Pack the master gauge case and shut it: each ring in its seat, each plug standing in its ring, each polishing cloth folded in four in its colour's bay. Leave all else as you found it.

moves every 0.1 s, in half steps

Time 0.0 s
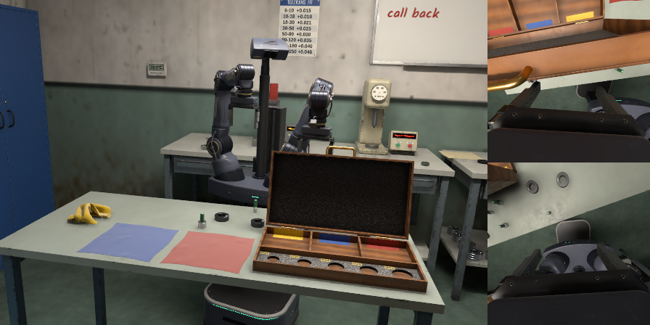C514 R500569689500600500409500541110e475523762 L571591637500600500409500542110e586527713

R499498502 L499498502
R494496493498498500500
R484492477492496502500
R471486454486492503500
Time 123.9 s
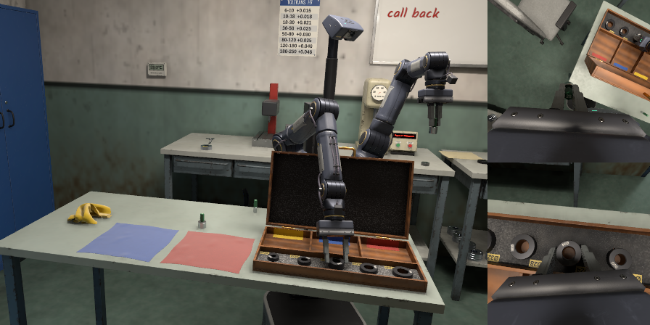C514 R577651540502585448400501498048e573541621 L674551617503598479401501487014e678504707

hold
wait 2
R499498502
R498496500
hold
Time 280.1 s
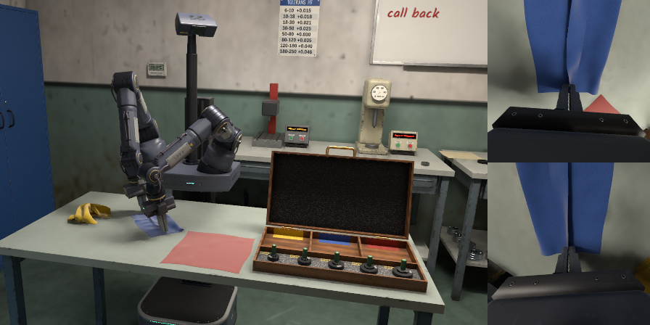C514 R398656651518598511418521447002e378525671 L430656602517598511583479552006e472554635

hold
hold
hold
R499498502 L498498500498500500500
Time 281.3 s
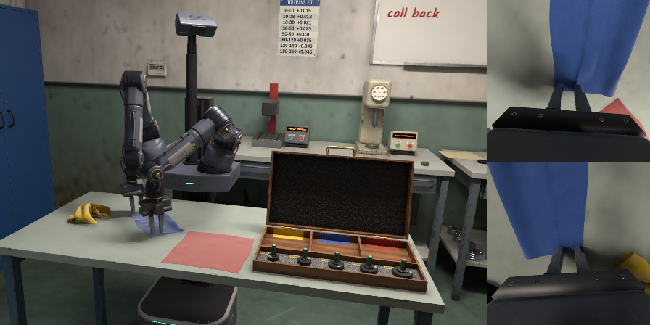C514 R391656646504600503416505446022e387523672 L423656598504600502585496553022e475554634

R483498490 L482498492
R482500492499500502500 L481500490499500502500
R481498490499500502500 L481500490499500502500
R481498490499500502500 L481500490497500503500
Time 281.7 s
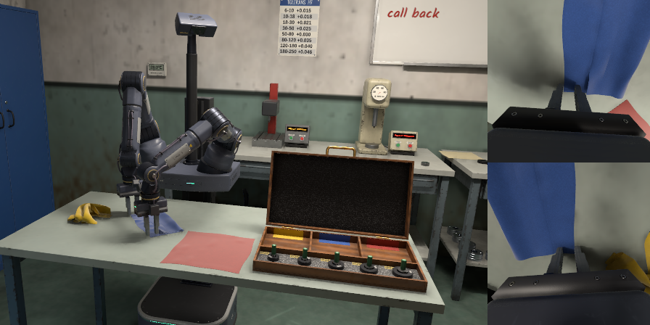C514 R388656644502600501416502446022e386524671 L419656595502600501585498553022e472556634

R481498488497500503500 L484500492497500503500
R481500490 L484498492
R488500495499500502500 L490498494499500502500
hold
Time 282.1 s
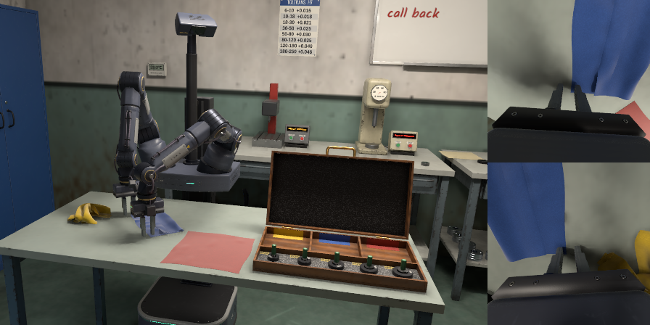C514 R384656642500600500416500446022e385524671 L416656593500600500585500553022e470557633

hold
hold
R501468504500500500520 L500470500500500500520
R503444503 L498446500
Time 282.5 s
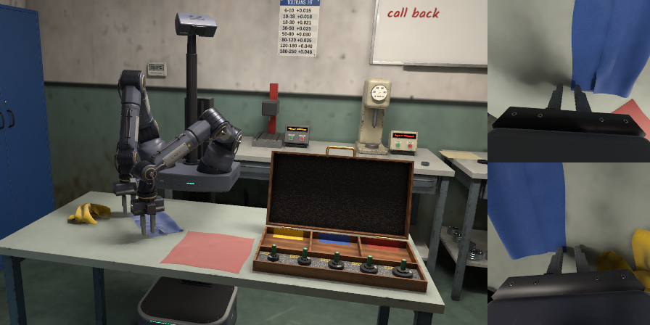C514 R385652642500600500416500446022e385523673 L416653593500600500585500553022e471556634

R503454503 L499454502
R500482502 L499480504
hold
hold
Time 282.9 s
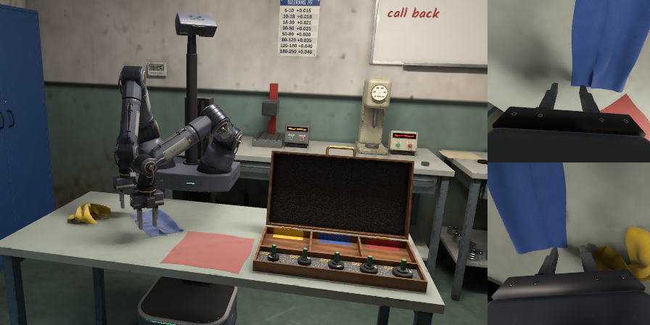C514 R385648642500600500416500446042e385519677 L416649593500600500585500553042e472553635

hold
hold
B496501499
R500498502 B484506497
B471511496
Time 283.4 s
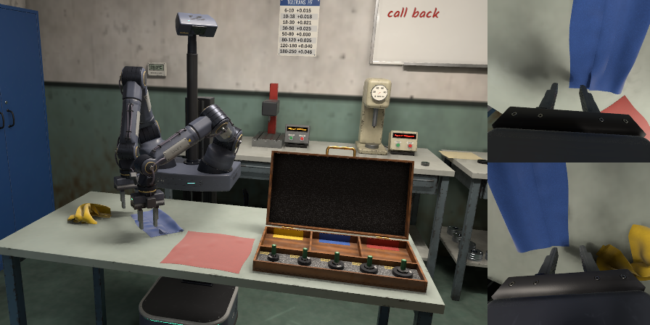C514 R386649645500600501415501447042e386519679 L417650596500600500585500553042e472553637

B464513495
B470511495
B483506497
hold
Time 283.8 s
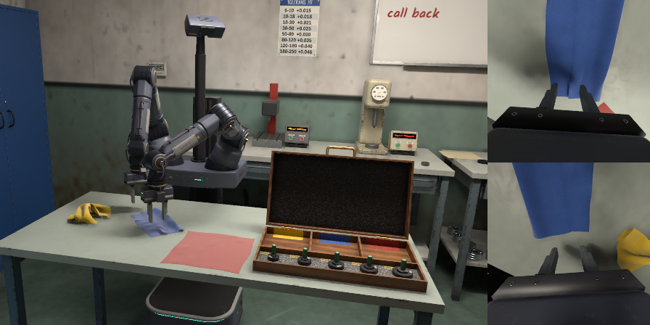C514 R392648657500600500415500448042e392519690 L422648607500600499586501552042e478553647

hold
hold
hold
hold
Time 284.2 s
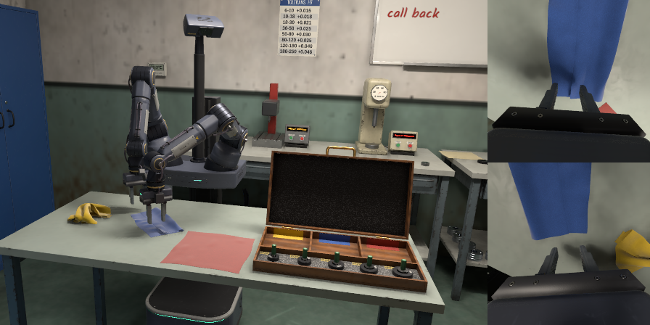C514 R391648656500600500415500448042e392519690 L421649606500600500586500552042e477553647

hold
hold
hold
hold
R512502497 L513500501
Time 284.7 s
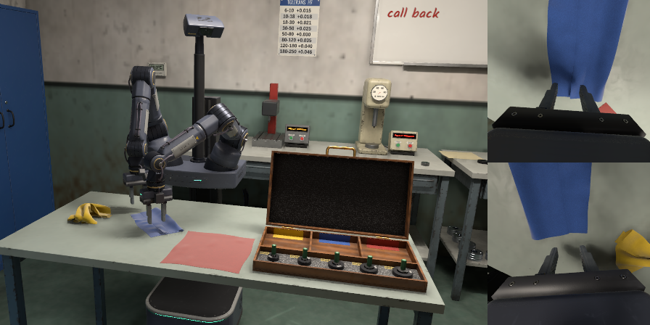C514 R391648656500600500415500448042e392519690 L421649606500600500586500552042e477553647

R523508493499498502500 L525504500499498502500
R538516487 L541512499499496502500
R545522483499496502500 L549518497499496502500
R543524484 L545522498500496502500
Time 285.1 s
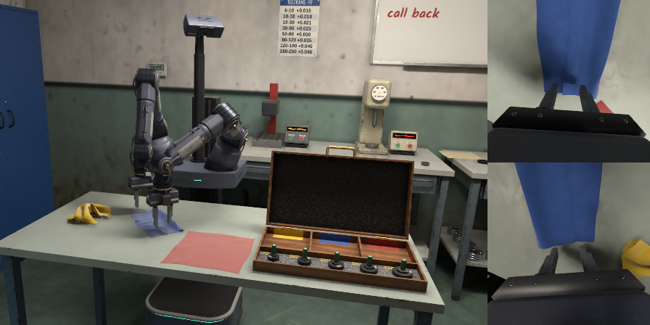C514 R398651653499600500416499446042e398522687 L429651606499600499585502553042e483552647

R534522488499498502500 L533522498
R519522493 L518520500500498500500
R508522498 L507518503
R500518500 L501516504
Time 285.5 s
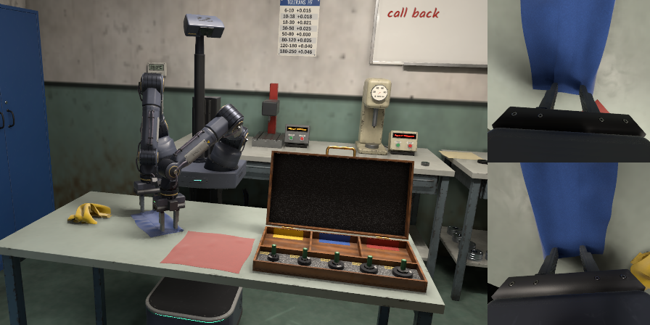C514 R402656651498600499416497445042e403526684 L433656605498600499584502555042e486554646

R500512502 L499512502
R500506502
L500502502
R498506500500500500494 L500502502498500500493
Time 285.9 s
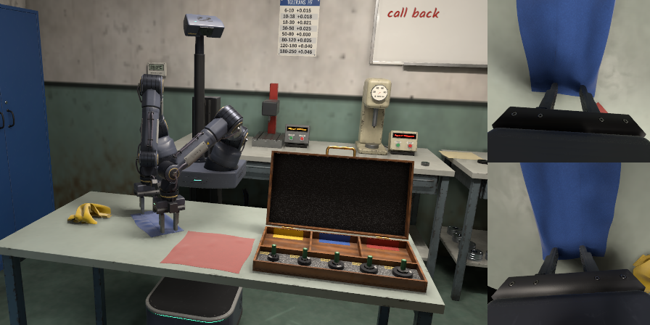C514 R402657651498600499416498445042e402527683 L433658605498600499584502555042e485555646

hold
R500506500498500500493
R500506502498500500504 L500502500500500500504
hold
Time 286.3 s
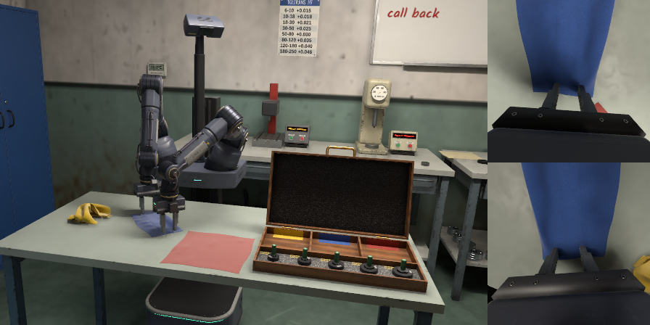C514 R402657651499600499416499445042e402527683 L433658605498600499584502555036e485555646

hold
hold
R498506500499500502514
R498506500499500502493 L500502502500500500494
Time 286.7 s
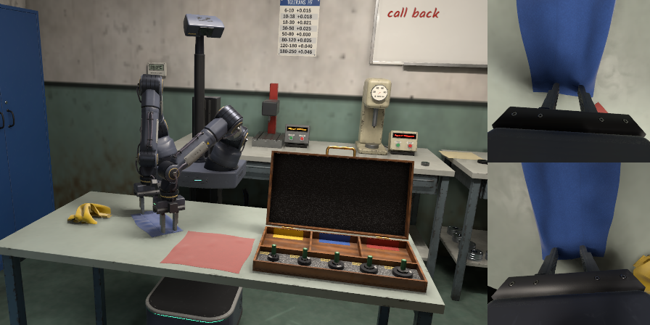C514 R402657651498600499416498445049e402527683 L433658605498600499584502555036e485555646

R499506504500500500490
R499506504500500500490
R499506504500500502490
R499506502499500502493
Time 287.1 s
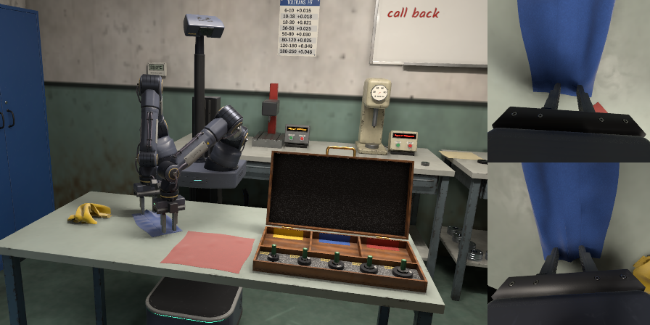C514 R402658651499600500416499445039e402527683 L433658605499600499584502555031e485555646

R499506504499500502490
R499506504498500500490
R499506504500500500490 L500502502500500502504
hold
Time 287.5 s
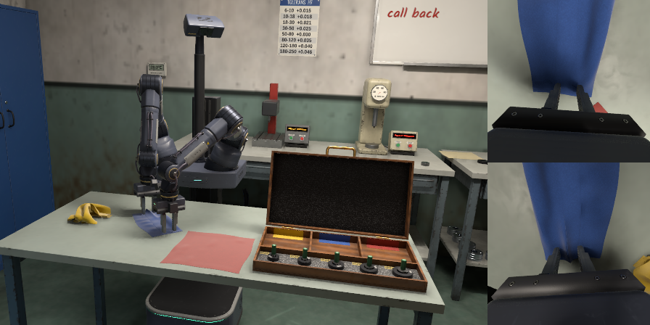C514 R403658651499600499416499445030e401527683 L433658605498600499584502555031e485555646

hold
R499506502499500502500
R499506502499500502495 L500502502500500500490
L500502502500500500490
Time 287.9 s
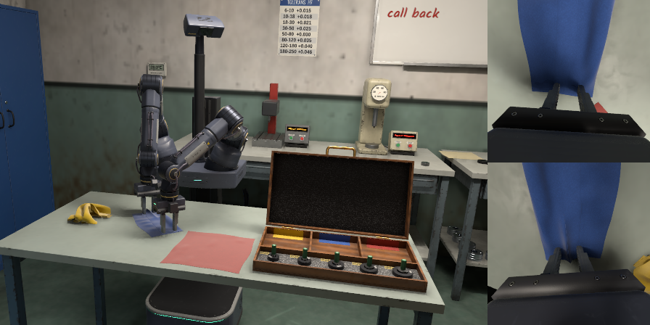C514 R403658651498600499416498445030e402527683 L433658605498600499584502555035e486555646

L499502502500500500490
hold
hold
hold
R496506501498500500493 L500502500498500500495
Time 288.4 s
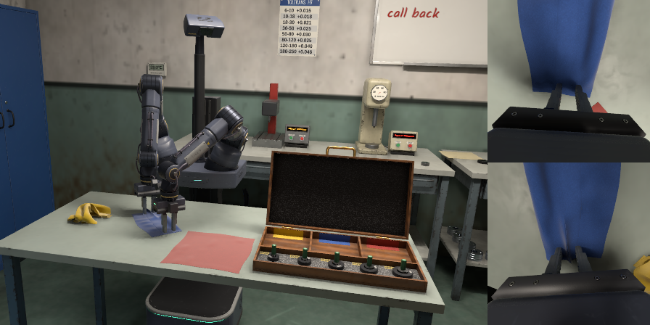C514 R403658651498600499416498445026e402527683 L433658605498600499584502555025e485555646

hold
hold
R497506503500500502500
R497506503500500502495 L499502502500500500493
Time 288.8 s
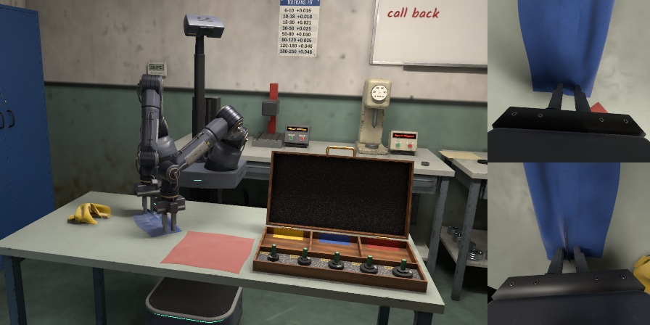C514 R403658651499600499416498445020e402527683 L433658605498600499583503555021e485555646

hold
hold
hold
R499506502498500500494 L500502502500502500495
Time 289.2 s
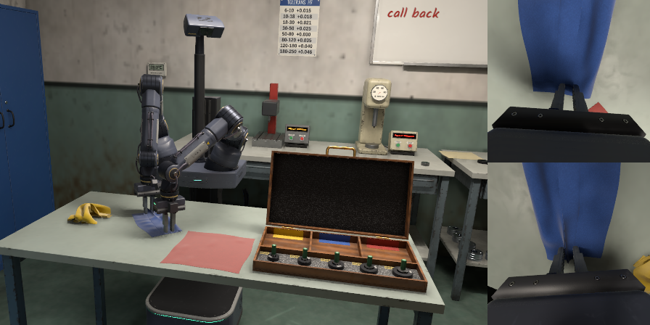C514 R403658651498600499416498445011e402527683 L433658605498600499583503555010e485555646

hold
hold
hold
R499506502500500500496 L501502504500500500497
hold
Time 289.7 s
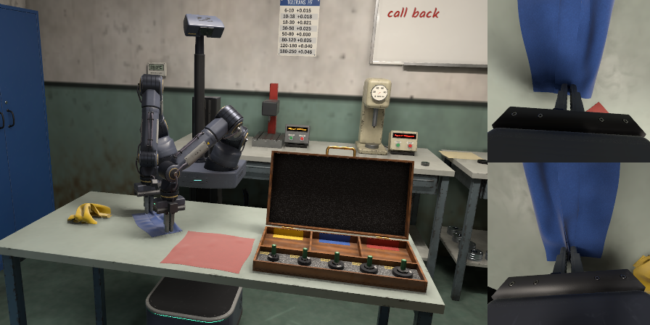C514 R403658651498600499416498445007e402527683 L433658605498600498584503554005e486555646

hold
hold
L500502502502500500495
hold
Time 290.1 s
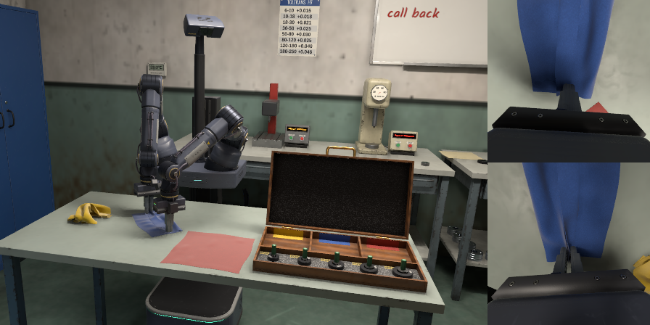C514 R403658651498600499416498445007e402527683 L433658605498600499584503554000e486555646

hold
hold
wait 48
L500494502500500500514
L500486502500500500540
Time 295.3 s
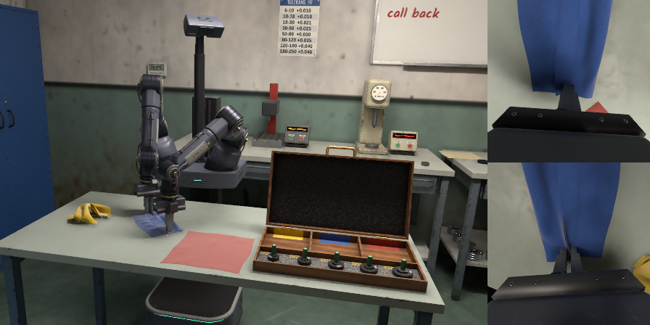C514 R403658651498600499416498445007e402527683 L433657605498600499584502554000e486555646

L504486501500500498540
L510494500500500498540
L508500500500500498540
L504500501500500500530
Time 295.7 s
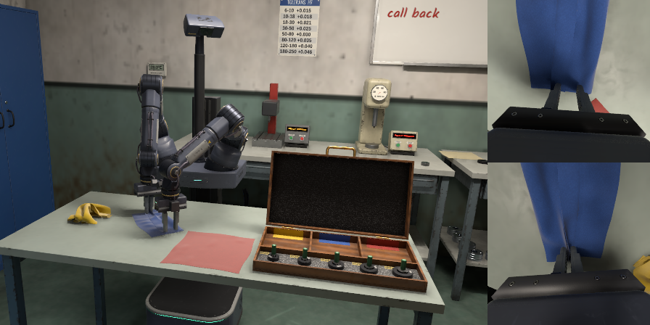C514 R403658651498600499416498445006e402527683 L435656605499600499584502554038e486554646

L500502502
L500508500
L500512500
L498510500
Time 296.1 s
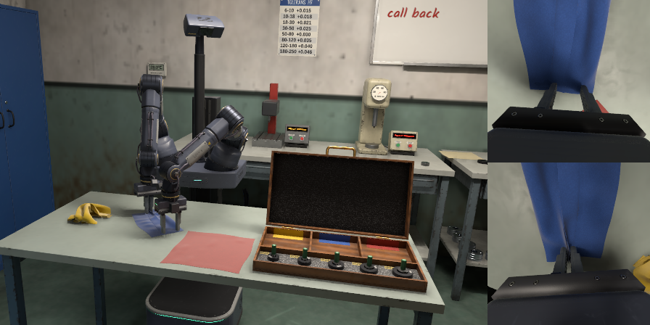C514 R403658651498600499416498445006e402527683 L435658605499600499584502554046e486555646

hold
L500504502
hold
L500504502500500500494
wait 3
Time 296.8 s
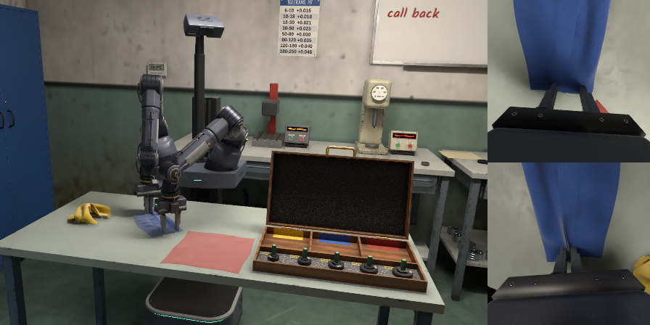C514 R403658651498600499416498445006e402527683 L435658605499600499584501554041e486555646

hold
hold
L500504502500500500496
hold
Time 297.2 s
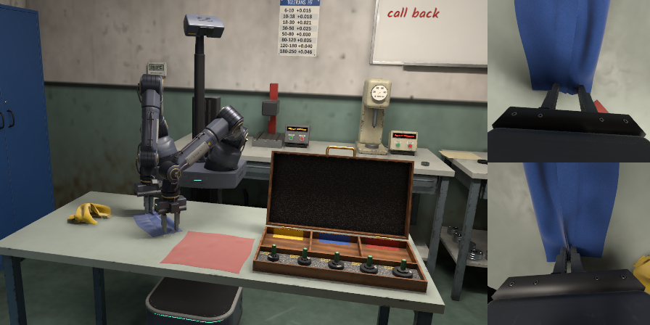C514 R403658651498600499416498445006e402527683 L435658605499600500584501554037e486555646

hold
hold
L500504502500500500494
hold
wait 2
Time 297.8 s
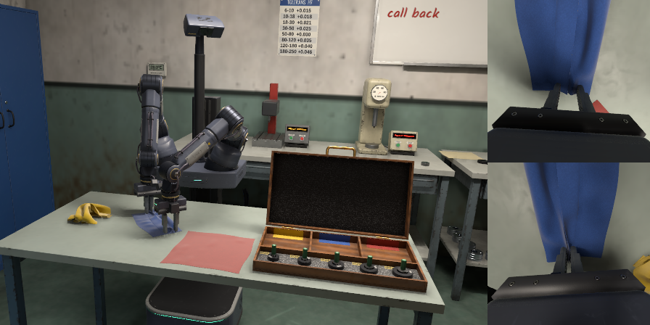C514 R403658651498600499416498445006e402527683 L435658605499600500584501554032e486555646

L500504502500500500495
hold
hold
hold
L500504502500500500495
